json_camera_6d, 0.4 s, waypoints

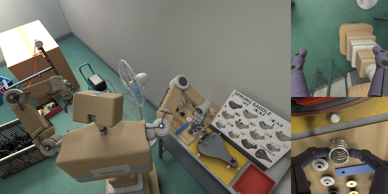R 362 254 1277, 7 63 77, -90 38 -23, 31, tips 0 -25 130, 0 23 130. L -464 88 1184, 6 63 77, 99 -14 3, 126, tips 0 75 146, 0 -74 147. Base. Camera 1203, -7 -63 -77
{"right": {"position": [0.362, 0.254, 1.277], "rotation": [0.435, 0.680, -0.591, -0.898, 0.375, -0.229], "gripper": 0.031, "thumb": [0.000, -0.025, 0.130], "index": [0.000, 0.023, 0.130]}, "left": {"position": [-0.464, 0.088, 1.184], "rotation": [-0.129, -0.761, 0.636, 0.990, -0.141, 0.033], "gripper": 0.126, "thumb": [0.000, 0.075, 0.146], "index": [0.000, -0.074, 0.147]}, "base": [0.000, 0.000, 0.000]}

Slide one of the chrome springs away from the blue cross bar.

{"right": {"position": [0.362, 0.254, 1.277], "rotation": [0.436, 0.679, -0.590, -0.898, 0.377, -0.229], "gripper": 0.032, "thumb": [0.000, -0.027, 0.130], "index": [0.000, 0.023, 0.130]}, "left": {"position": [-0.464, 0.088, 1.184], "rotation": [-0.129, -0.761, 0.636, 0.990, -0.141, 0.032], "gripper": 0.126, "thumb": [0.000, 0.075, 0.146], "index": [0.000, -0.074, 0.147]}, "base": [0.000, 0.000, 0.000]}
